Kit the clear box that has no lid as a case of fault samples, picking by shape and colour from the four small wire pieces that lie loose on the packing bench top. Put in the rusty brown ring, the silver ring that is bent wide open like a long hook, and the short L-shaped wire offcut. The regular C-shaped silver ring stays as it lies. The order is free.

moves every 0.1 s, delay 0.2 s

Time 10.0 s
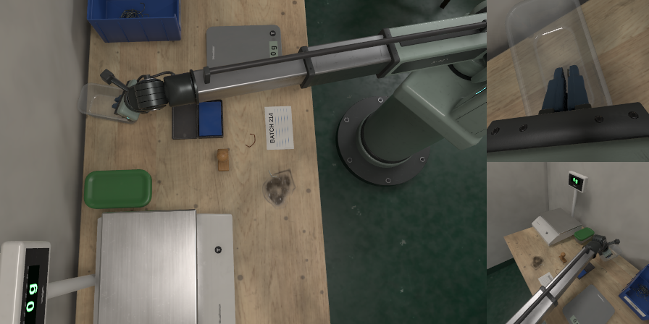C578 R419754348441578520532500595008e477712343

hold
R500495500
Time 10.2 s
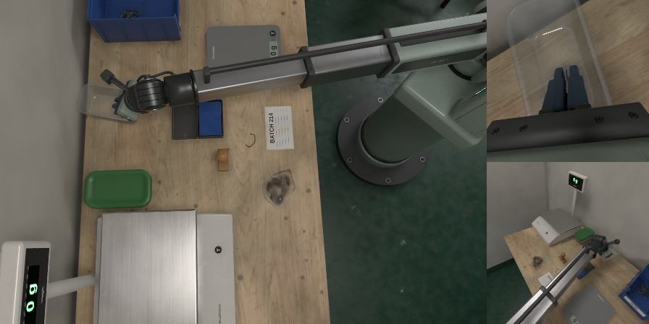C578 R419754348441578520532500595008e477711343

R500489500500500500510
R501480500
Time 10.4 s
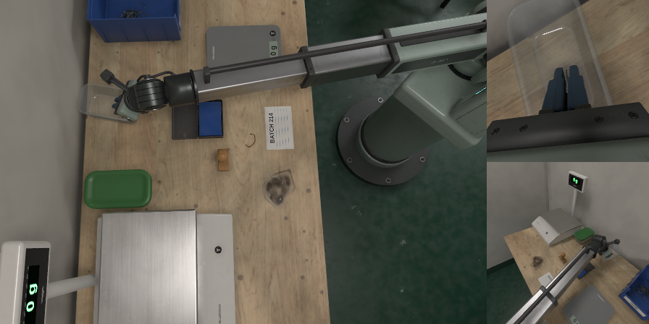C578 R419753348441578520532500595008e477711343

R502472499
R507465497501500501500
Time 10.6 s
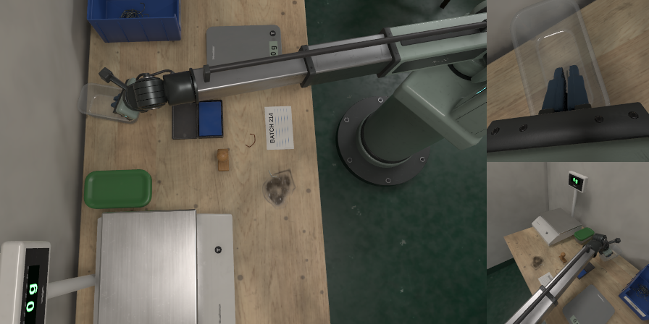C578 R419749348441578520532500595008e477707343

R514462494502500503500
R525465489502500504500
